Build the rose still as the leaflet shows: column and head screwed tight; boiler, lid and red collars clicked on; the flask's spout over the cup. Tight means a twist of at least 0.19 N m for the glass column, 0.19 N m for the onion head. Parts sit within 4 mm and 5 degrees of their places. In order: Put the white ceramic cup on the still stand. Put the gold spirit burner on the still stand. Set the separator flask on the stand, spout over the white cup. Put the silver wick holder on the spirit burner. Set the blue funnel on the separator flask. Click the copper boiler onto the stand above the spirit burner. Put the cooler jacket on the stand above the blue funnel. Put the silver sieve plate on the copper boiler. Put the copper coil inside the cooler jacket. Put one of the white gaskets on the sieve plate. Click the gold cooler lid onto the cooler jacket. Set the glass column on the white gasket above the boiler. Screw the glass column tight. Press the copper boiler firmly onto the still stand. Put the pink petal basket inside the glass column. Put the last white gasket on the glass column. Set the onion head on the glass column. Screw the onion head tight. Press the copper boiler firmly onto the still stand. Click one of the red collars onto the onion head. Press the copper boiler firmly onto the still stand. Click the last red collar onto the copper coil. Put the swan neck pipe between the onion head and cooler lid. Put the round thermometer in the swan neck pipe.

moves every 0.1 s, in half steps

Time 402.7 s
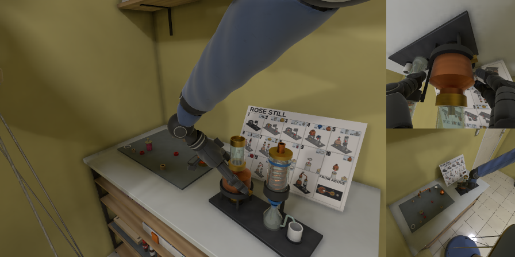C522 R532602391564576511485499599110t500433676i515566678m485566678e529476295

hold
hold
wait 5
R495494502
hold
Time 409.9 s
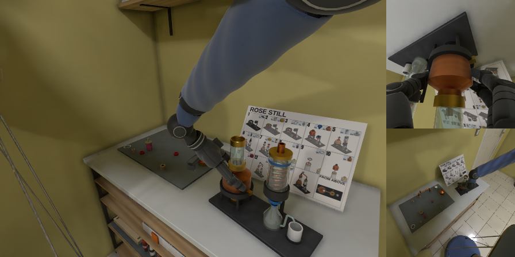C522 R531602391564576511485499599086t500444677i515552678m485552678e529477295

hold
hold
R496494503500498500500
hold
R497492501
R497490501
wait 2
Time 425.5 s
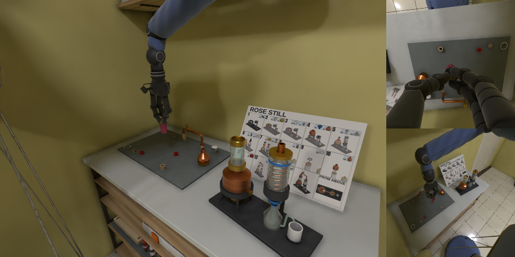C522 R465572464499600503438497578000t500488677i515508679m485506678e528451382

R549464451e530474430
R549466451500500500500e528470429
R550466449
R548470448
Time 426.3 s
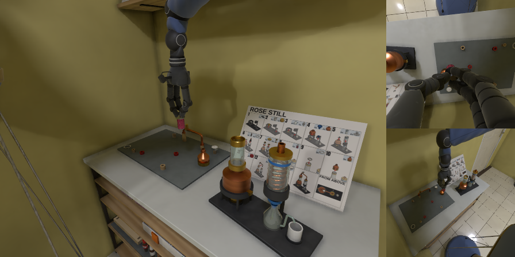C522 R487559442498600504438495578000t500488677i515508679m485506678e538440349

R547470445e512478417
R548472443500500500500e509484413
R549470446e506486416
R551470447499500502500e503484417
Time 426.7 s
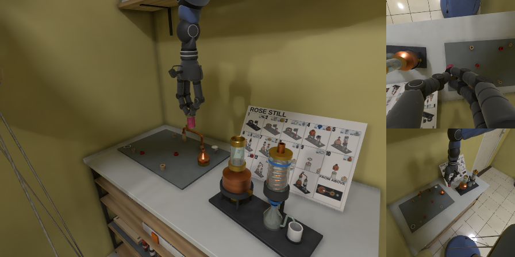C522 R498553430497600505438495578000t500488677i515508679m485506678e540436332

R550468449e500482420
R549470446e498486419
R551468447500500500500e497486420
R550472444e494492421
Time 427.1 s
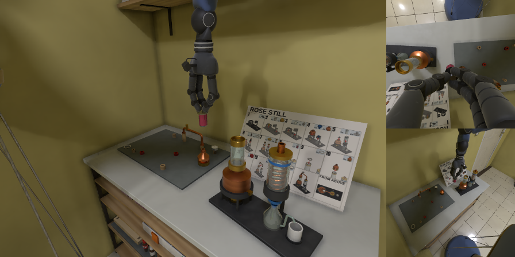C522 R509547418496600505438494578000t500488677i515508679m485506678e540433315

R550468449500500500500e493488425
R544476448e492492431
R543480450500500500500e489496432
R542482452e488496434
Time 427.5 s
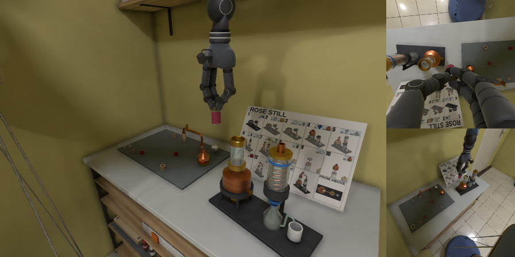C522 R520542407496600506437493578000t500488677i515508679m485506678e537430300

R537492452e488502443
R533492456
R531498460
R528506462
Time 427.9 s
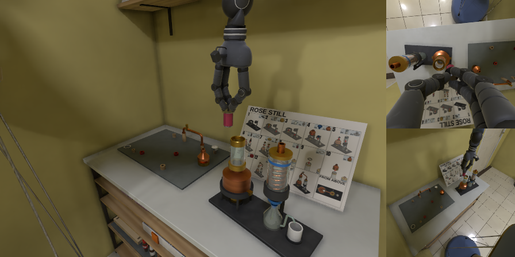C522 R528541397496600506437493578000t500488677i515508679m485506678e535430289

R524506469
R520508474
R512510481
R507512486
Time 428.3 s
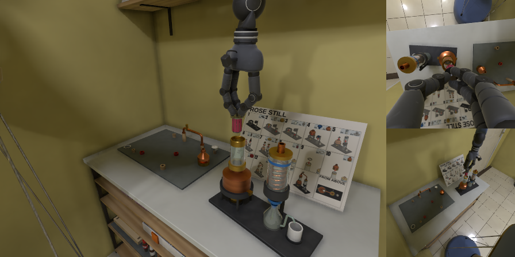C522 R533544392495600506437493578000t500488677i515508679m485506678e533432284

R502512492
R497512496
R496510498
R498506499
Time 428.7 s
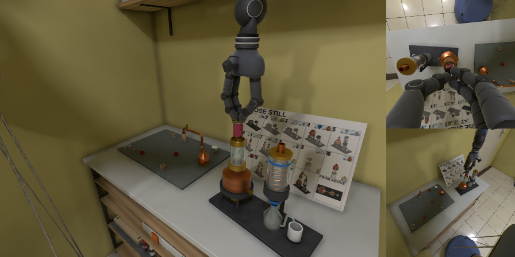C522 R534547391496600506437493578000t500488677i515508679m485506678e533433283

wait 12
R496496500
hold
hold
hold
R496500498
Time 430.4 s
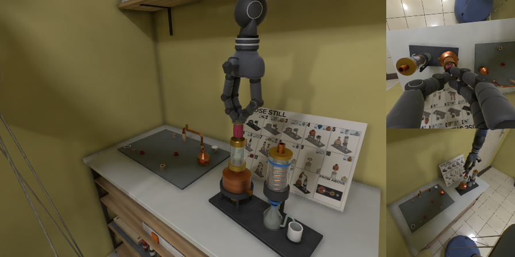C522 R534547391496600506437493578000t500488677i515508679m485506678e533433283

R496504498
R496506498
R498506499
R497506501
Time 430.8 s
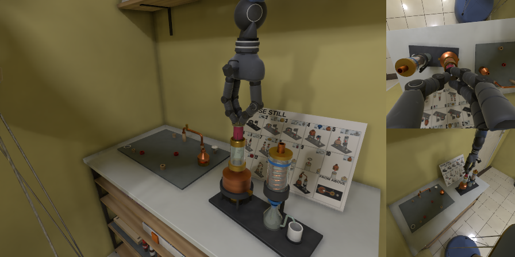C522 R534549390496600506437493578000t500488677i515508679m485506678e533433283

R496506500
R496508500
R496508498
R496508500
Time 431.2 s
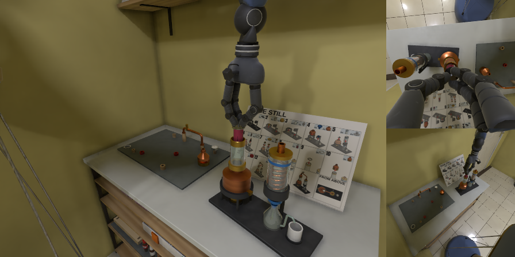C522 R534551390496600506437493578000t500488677i515508679m485506678e533434283

R496508500
R497508501e500500500
R498508499e500498500
R497508501
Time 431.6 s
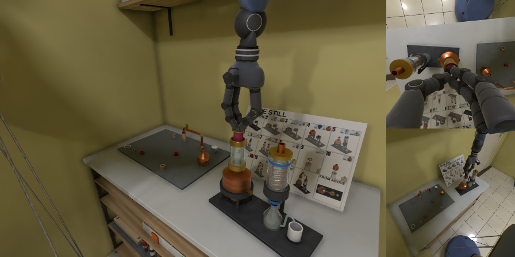C522 R534554390496600506437493578000t500488677i515508679m485506678e533434284

R496508500
R496508500
R496508498
R496506498
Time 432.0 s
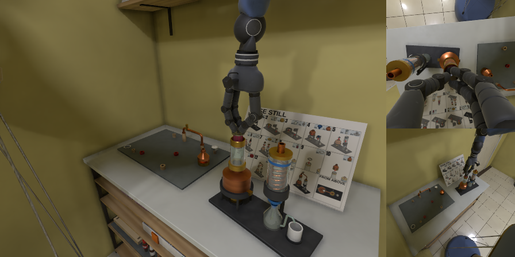C522 R534556390496600506437493578000t500488677i515508679m485506678e534435285

R498506499
R497506501
R497508501
R497508501
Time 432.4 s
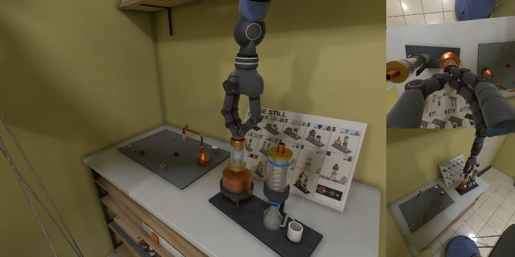C522 R534559390496600506438493578000t500488677i515508679m485506678e534436285

R496506500
R496502500
hold
hold
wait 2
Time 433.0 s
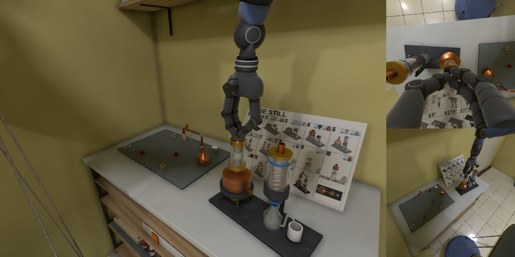C522 R534560390496600506437493578000t500488677i515508679m485506678e534436285

hold
R496500500
hold
R497500501
R497500501
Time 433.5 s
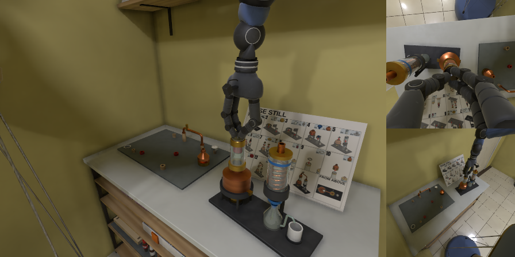C522 R534561390496600506438493578000t500488677i515508679m485506678e534437286

hold
R496498500
R496500498
hold
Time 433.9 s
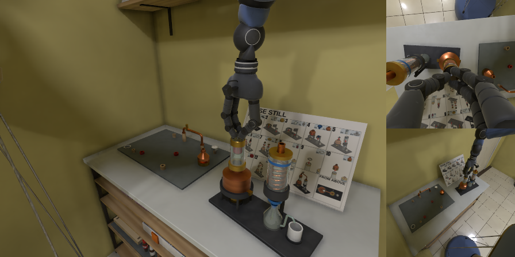C522 R534561390496600506437493578000t500488677i515508679m485506678e534437286

R498500499
R497500501
hold
R496500500
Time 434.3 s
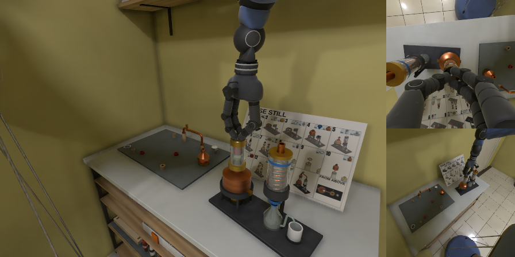C522 R534562390496600506438493578000t500488677i515508679m485506678e534437286

R496500500
R496500500
R497500501
R497496501
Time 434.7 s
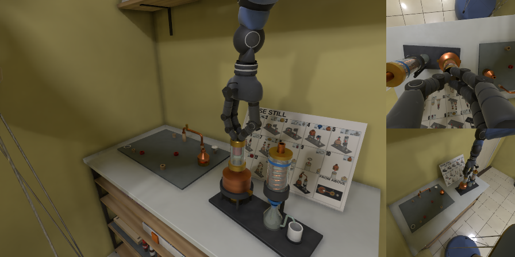C522 R534562390496600506437493578000t500488677i515508678m485506678e534437286

hold
hold
R496498498
hold
hold
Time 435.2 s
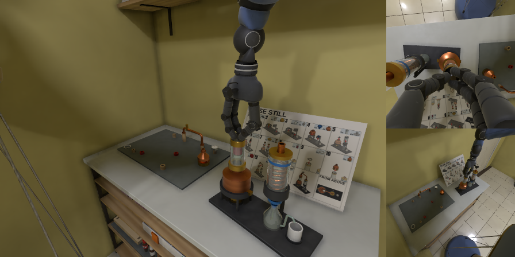C522 R534562390496600506438493578000t500488677i515508678m485506678e534437286

Rt500503499
Rt500502499m500499499
R498496499t500500499i500501500m500502500
Rt500498500i500504500m500506500
Rt500498500m500506500
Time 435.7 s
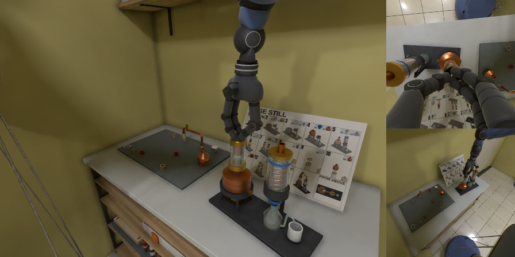C522 R534562390496600506438493578000t500488676i515510679m485509678e534437286

R496496500t500497500i500504499m500506500
Rt500498500
Rt500495500i500505499m500506500
R497496501t500495501i500504500
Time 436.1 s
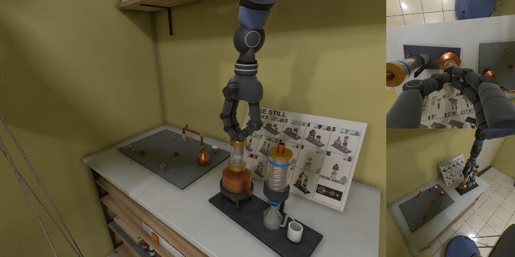C522 R534562390496600506438493578006t500486676i515514677m485514678e534437286

R497494501t500492501i500506500m500507500
Rt500493501
hold
Rt500498500i500502500
R496494500t500498500i500504501m500503501
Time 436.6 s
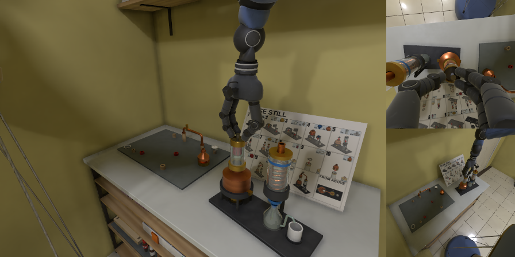C522 R534562390496600506438493578019t500478677i515519678m485520678e534437286

Rt500499500i500502501m500501501
R497492501t500495500i500506500m500505500
R498492499t500499500i500501500m500501500
R496490498t500494500i500507500m500507500
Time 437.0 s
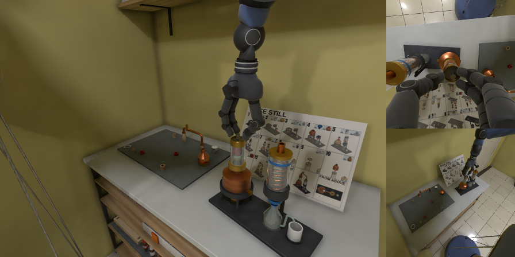C522 R534561390496600506438493578026t500475677i515523678m485523678e534437285

R496486500t500499500i500501500m500501500
R496482500t500492500i500508500m500508500
R496480500t500498500i500501500m500502500
R497480501t500493500i500507500m500507500
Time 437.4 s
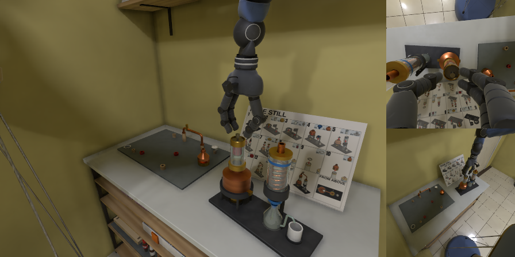C522 R534558390496600506437493578037t500469677i515528678m485529678e533436285

R497484501
R496490498
hold
hold
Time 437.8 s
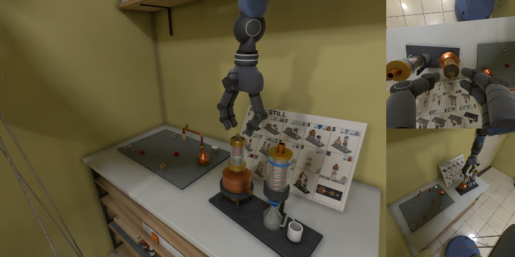C522 R534556390496600506437493578045t500465677i515533678m485533678e533436284

R497496501
R493494505t500499500i500501500m500501500
R487494509t500498500i500502500m500502500
R478496518500498500500
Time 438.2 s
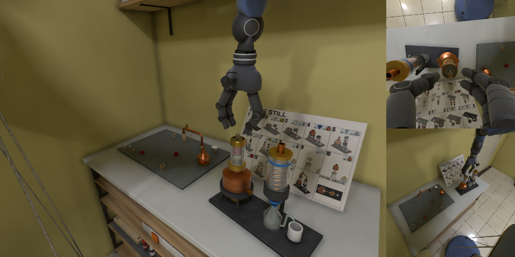C522 R532556391496600506437493578047t500464677i515534678m485534678e534436285

R470498525t500497500i500504500m500504500
R459500538500496500500i500503500
R450504547498496499500t500497500i500503500m500503500e514502554
R441508556499494497500t500497500i500503500m500503500e515504568
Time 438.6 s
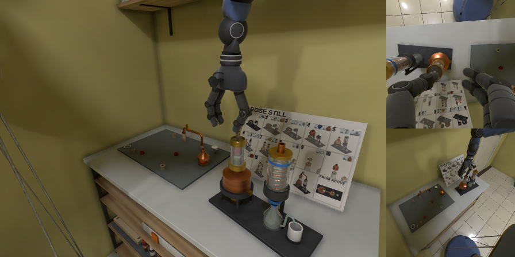C522 R524557400496600505435494576054t500461677i515537678m485537678e536436294

R435510559499492497500t500496500i500503500m500503500e515508574
R431512558498492499500t500496500i500504500m500504500e513514578
R432512560498492499500e511514581
R432514560499490497500t500495500i500505500m500505500e508516584
